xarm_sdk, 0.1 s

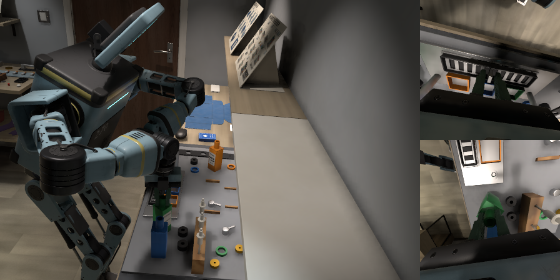R 417 -240 136, 0 1 -100, 94 33 0, 23. L 331 -44 48, 26 4 -97, -19 98 -1, 20. Base. Camera 692 -1065 831, -15 87 -47, 97 21 8
right.set_servo_cartesian([416.6, -239.5, 136.1, -179.9, -0.3, 109.3])
right.set_gripper_position(175)
left.set_servo_cartesian([330.5, -43.9, 48.1, -179.6, 15.0, -169.2])
left.set_gripper_position(153)
base.move(0.0, 0.0, 0.0)

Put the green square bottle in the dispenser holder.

right.set_servo_cartesian([415.6, -239.2, 149.1, -179.9, -0.3, 108.8])
right.set_gripper_position(4)
left.set_servo_cartesian([330.5, -43.9, 60.1, -179.6, 15.0, -169.2])
base.move(-0.2, -0.1, 0.0)
